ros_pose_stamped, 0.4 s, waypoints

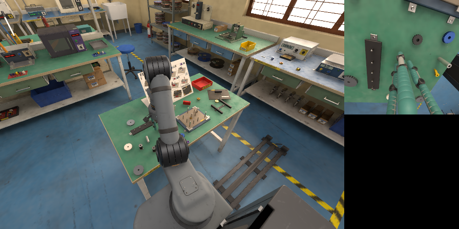R 521 -144 26, 0 0 -100, -57 -82 0, 34. Base. Camera 5 122 761, 56 -40 -72, -58 -81 0
pose: {position: {x: 0.5212, y: -0.1444, z: 0.0259}, orientation: {x: -0.954, y: 0.300, z: 0.002, w: 0.000}}
gripper: {position: 0.0339}
base: {forward: 0.0000, left: 0.0000, turn_left: 0.000}

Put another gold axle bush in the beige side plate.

pose: {position: {x: 0.5212, y: -0.1444, z: 0.0159}, orientation: {x: -0.954, y: 0.299, z: 0.001, w: -0.001}}
base: {forward: 0.0000, left: 0.0008, turn_left: 0.000}
